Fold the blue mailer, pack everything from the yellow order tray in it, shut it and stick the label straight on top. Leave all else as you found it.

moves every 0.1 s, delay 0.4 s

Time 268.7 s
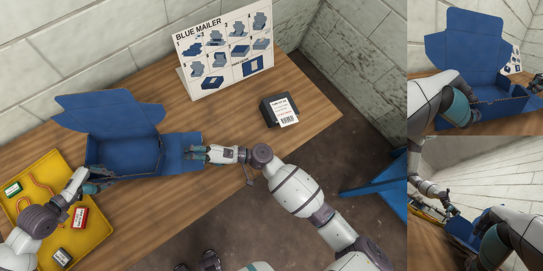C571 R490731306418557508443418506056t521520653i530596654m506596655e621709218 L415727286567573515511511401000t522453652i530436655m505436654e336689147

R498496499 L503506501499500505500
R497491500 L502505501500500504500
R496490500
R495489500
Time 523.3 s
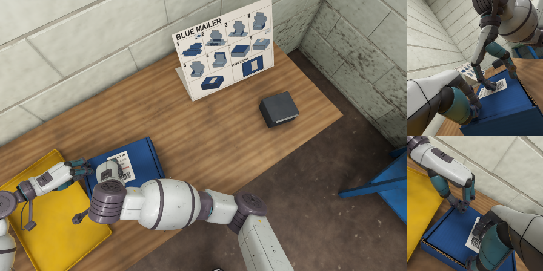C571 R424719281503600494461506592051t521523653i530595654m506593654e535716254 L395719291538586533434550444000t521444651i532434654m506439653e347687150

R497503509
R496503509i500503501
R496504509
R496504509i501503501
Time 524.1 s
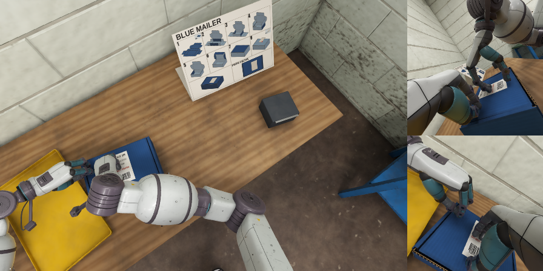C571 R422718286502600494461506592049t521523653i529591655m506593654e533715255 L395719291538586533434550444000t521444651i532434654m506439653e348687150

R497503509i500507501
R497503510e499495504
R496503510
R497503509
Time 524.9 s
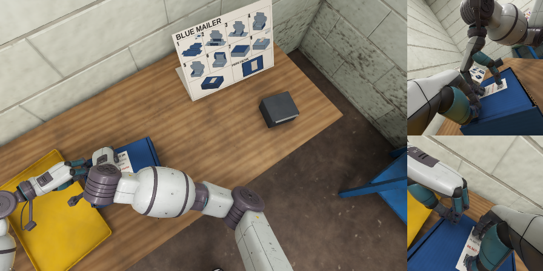C571 R419718293502600494461506592051t521523653i530594655m506593654e532712258 L395719291538586533434550444000t521444651i532434654m506439653e348686150

R503503508
R505503507
R507503506i500503500
R508503504i500502500
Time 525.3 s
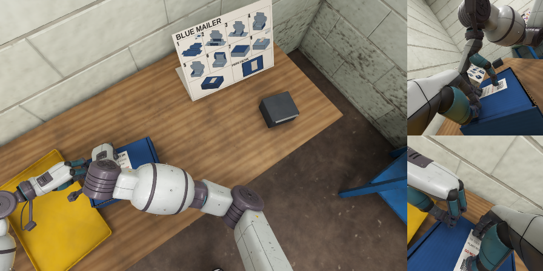C571 R419718296502600494461506592051t521523653i530594655m506593654e531712258 L395719291538586533434550444000t521444651i532434654m506439653e348687150

R509503503
R509503500
R508503498i500499500
R506504496
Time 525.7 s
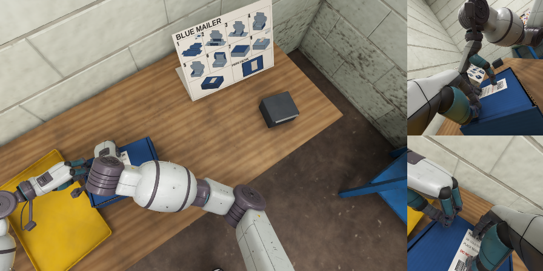C571 R421718298502600494461506592051t521523653i530595655m506593654e533711259 L395719291538586533434550444000t521444651i532434654m506439653e348687150

R504504494i500497500
R503504493
R503504492i500496500
R503504492i500496500
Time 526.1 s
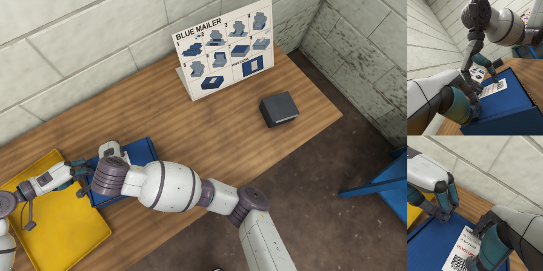C571 R425718297502600494461506592052t521523653i530597655m506593654e536712258 L395719291538586533434550444000t521444651i532434654m506439653e348686150

R503504492i500495500
R504503493
R504503493e504501500
R504503493
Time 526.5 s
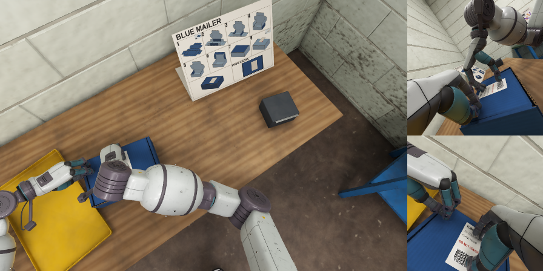C571 R426718294502600495461506592051t521523653i530595655m506593654e537714257 L395719291538586533434550444000t521444651i532434654m506439653e348686150

R503504492i500497500
R503504492
R503504492
hold
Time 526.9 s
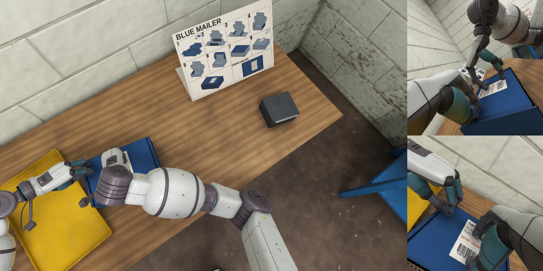C571 R427718291502600495461506592050t521523653i530593655m506593654e538714257 L395719291538586533434550444000t521444651i532434654m506439653e348687150

hold
hold
R500498500i500499500 L501498501
R501492500t500499500i500501500m500502500 L501491500t503482492i497515493
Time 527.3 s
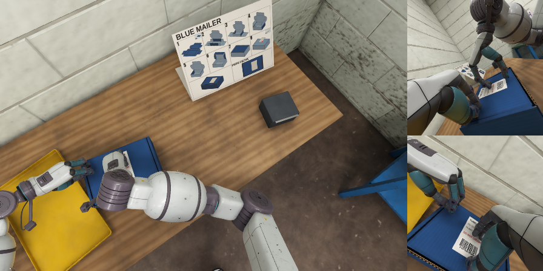C571 R428719288502600495461506592050t521523653i530592655m506593654e540715256 L395719291538586533434550444000t521444651i532434654m506439653e348687150

R503484502t500496500i500505500m500504500 L499481498t502489495i498510495m500501499e493489498
R506479503t500499500i500503500m500501500 L497473495t501499499i498504498m500497500
R508476504t500496500i500505500m500503500 L495471494t501509501i499496500m500490501
R509475505t500499500i500501500m500501500e501488510 L495473494t501507502i499498501m500493502
R513478507501499501500t500495500i500505500m500504500 L494479494499499500500t501509502i500495501m500492502
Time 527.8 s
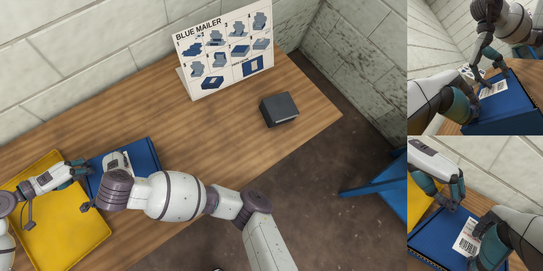C571 R429717288503600494461506592050t521522653i530592655m506594654e539715256 L395718291538586532434550444000t521444651i531434654m506439653e347686150

R516481510503497502500t500499500i500501500m500501500 L494483495499498501500i500497500
R520485509504495502500t500496500i500504500m500504500 L496486494499498501500t500507501i500495500m500494500
R522486510505495502500t500499500i500501500m500501500 L495486494499498501500t500501500i500499500m500499500
R523487511505495503500t500496500i500504500m500504500 L495486493499498501500t500504500i500497500m500497500
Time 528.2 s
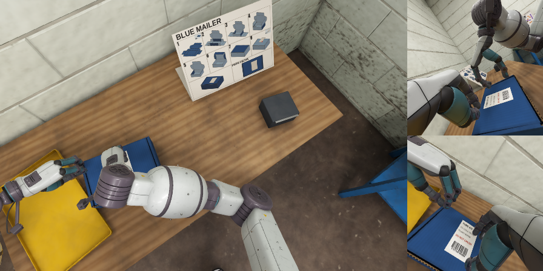C571 R432707290503600494461506592057t521519653i530597655m506597654e538711260 L394706289538587533434550444000t521450652i530431654m506432654e344680148

R522488511505494503500t500499500i500501500m500501500 L495486492499498501500t500501500i500499500m500499500
R522487510505494503500t500496500i500504500m500504500 L494486492499498501500t500505500i500495500m500496500e493487490
R522486509505495503500t501499500i500501500m500501500e531494502 L495487493500498501500t500501500i500499500m500499500
R522486510505495503500t501496500i500504500m500504500 L495487493499498500500t500504500i500496500m500496500
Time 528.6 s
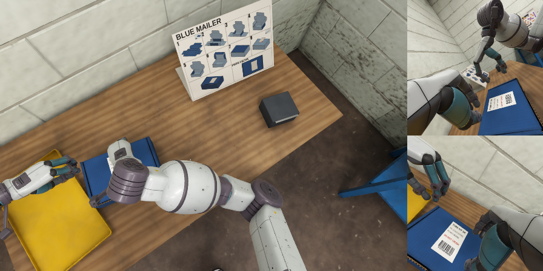C571 R440700294500600500456500590063t521516653i530600655m506600654e547709262 L391699286536588533435548441010t521457653i530427655m506426654e341676145

R522486511506495503500t500499500i500501500m500501500 L496487494499498500500t500501500i500499500m500499500
R523487510505494504500t500495500i500504500m500504500 L496489494499498501500t500504500i500496500m500496500
R524487510505494504500t500498500i500501500m500501500 L495489493499498501500t500501500i500499500m500499500
R526488511505495504500t500495500i500504500m500504500 L496489492499499501500t500504500i500496500m500496500
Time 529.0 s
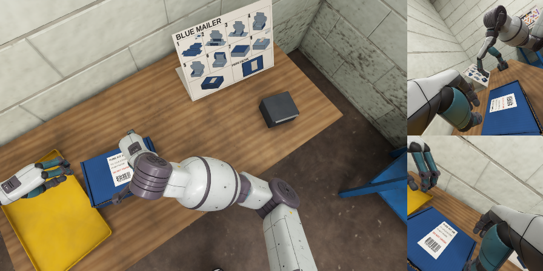C571 R450693300494599509448489585069t521513653i530603655m506603654e564706263 L388693283533588533436547438015t521460653i530424655m506424655e338669141

R529490512505495504500t500494500i500506500m500507500 L495489492499499501500t500501500i500499500m500499500
R531492512504495504500t500490500i500510500m500510500 L494490493499499501500t500504500i500496500m500496500
R532492513504495504500t500489500i500511500m500511500 L495491493499499501500t500501500i500499500m500499500
R532492513504494504500t500488500i500511500m500511500 L495491493498499501500t500504500i500496500m500496500
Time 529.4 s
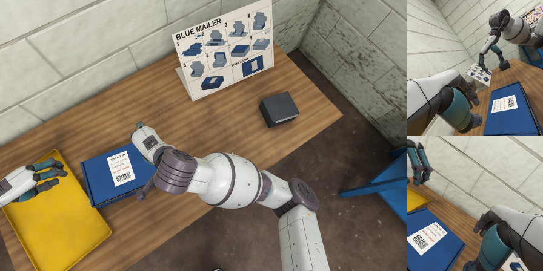C571 R460687304488598517442479578076t521510653i530606655m506606654e578704261 L386687280531589532438545436021t521463653i530421655m506421655e337666137

R533492513505494504500t500489500i500511500m500511500 L495491493t500501500i500499500m500499500
R533492513505495504500t500490499i500510499m500511500e545485483 L495491492499500501500t500504500i500496500m500496500
R530493512504495504500t500493499 L495492493499499501500t500507500i500494500m500494500
R519495507502497503500i500503499 L497494496t500510500i500491500m500491500
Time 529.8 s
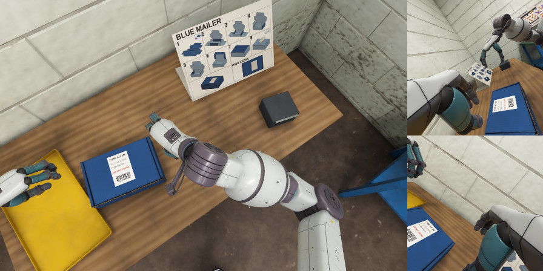C571 R471683309482596521438472573094t521501653i530616655m506616655e592701257 L384684277529590532438543435027t521465653i530418655m506418655e336663135

Lt501511500i500489500m500489500
Lt501511500i500489500m500489500
Lt500512500i500489500m500489500
Lt500512500i500489500m500489500
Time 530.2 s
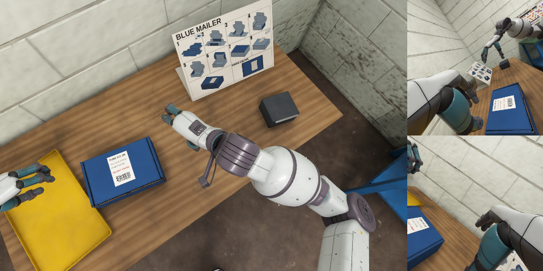C571 R486679315474593527433463565119t521487652i530628654m506629655e612695249 L382679274527591531439541433038t521471653i530413655m506413655e335660132

Lt500512500i500489500m500489500
R501500500 L501499499t500512500i500489500m500489500
R501501500 Lt500512500i500489500m500489500
L500500500t500512500i500489500m500489500
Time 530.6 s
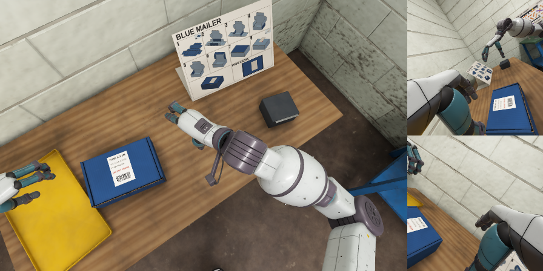C571 R486679315473593526433462564119t521486652i530628654m506630655e613695249 L382679274527591531439541433061t521483653i530401655m506401655e335660132

Lt500511500i500489500m500488500
Lt500510499i500490500m500488500
Lt500509498m500490499
Li500495499m500494500
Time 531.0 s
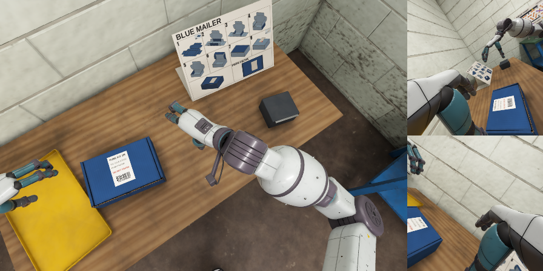C571 R487679315473593526434462565119t521486652i530628654m506630655e613695249 L382679273527591531439541433094t521499654i530385655m506385655e335660132

hold
hold
Li500499500
hold
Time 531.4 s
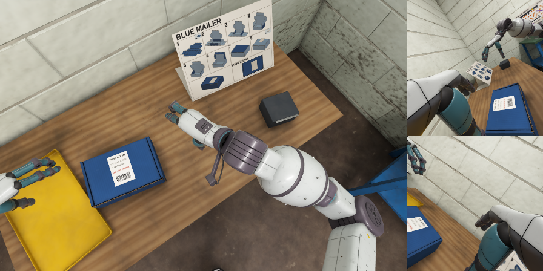C571 R487679315473593526434462565119t521486652i530628654m506630655e613695249 L382679273527591531439541433117t521511653i530374655m506372655e335660132

hold
hold
hold
hold
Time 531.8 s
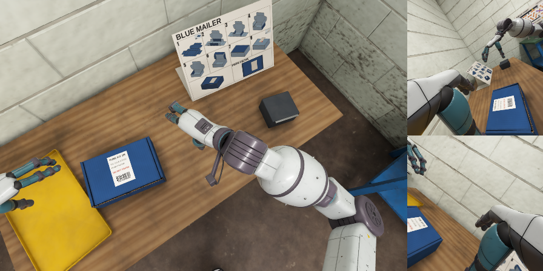C571 R487679315473593526434462565119t521486652i530628654m506630655e613695249 L382679273527591531439541433119t521514652i530371654m505370655e335660132

hold
hold
hold
hold
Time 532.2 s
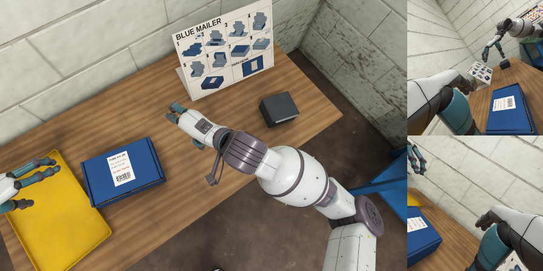C571 R487679315473593526434462565119t521486652i530628654m506630655e613695249 L382679273527591531439541433119t521514652i530372654m505370655e335660132

done
